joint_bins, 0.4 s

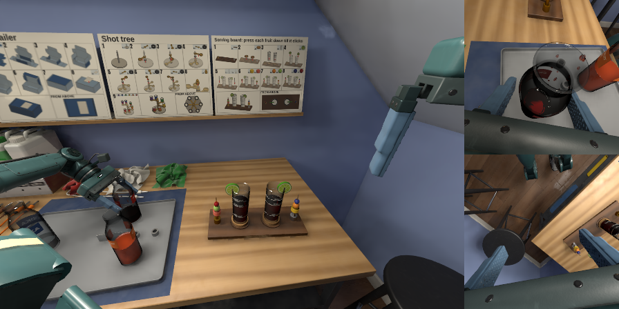R joints 120 29 -72 100 -55 115 -97, 337 -101 406, 0 0 -100, 0 100 0, 110. L joints 90 92 -108 64 144 -87 70, 349 554 98, 22 -69 -69, -95 -31 0, 76. Torso joints 435. Base. Head 26 29. Camera 111 40 510, 79 38 -48, 43 -90 0

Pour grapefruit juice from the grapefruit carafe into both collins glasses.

128 128 128 128 128 128 128 255 126 123 130 101 129 109 116 176 128 128 128 128 128 128
